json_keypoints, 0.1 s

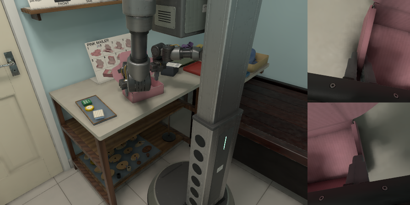R 459 -92 84, 17 -1 -99, -9 -100 0, 0. L 469 128 39, 31 -3 -95, -9 -100 1, 8. Base. Camera -575 685 676, 69 -50 -52, -60 -80 -3
{"right": {"points": [438.3, -90.6, 202.0, 459.6, -81.9, 83.8, 457.9, -101.8, 83.7]}, "left": {"points": [431.7, 132.1, 152.6, 467.5, 113.9, 38.6, 470.1, 142.2, 38.5]}, "base": [0.0, 0.0, 0.000]}

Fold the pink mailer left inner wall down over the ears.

{"right": {"points": [439.2, -91.8, 191.7, 460.4, -83.4, 73.5, 458.6, -103.3, 73.4]}, "left": {"points": [433.8, 132.5, 146.8, 468.0, 106.2, 32.8, 471.9, 148.4, 32.1]}}
